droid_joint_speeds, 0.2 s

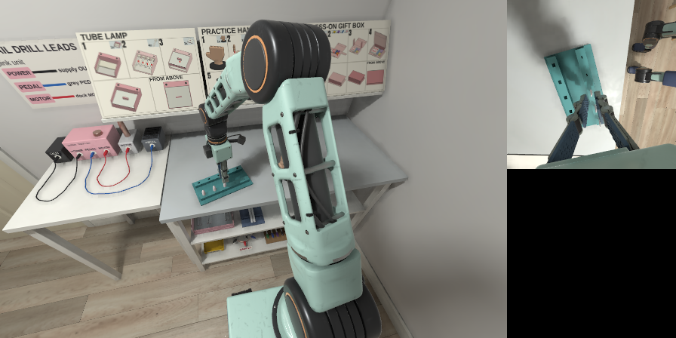R joints -7 35 14 97 -10 49 -84, 523 149 90, 0 0 -100, -95 -32 0, 17. Torso joints 305. Camera -1 121 662, 68 -12 -72, -18 -98 0

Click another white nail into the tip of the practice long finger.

[-0.01, 0.04, -0.01, 0.01, -0.01, -0.05, 0.01, 0.88, -0.001]
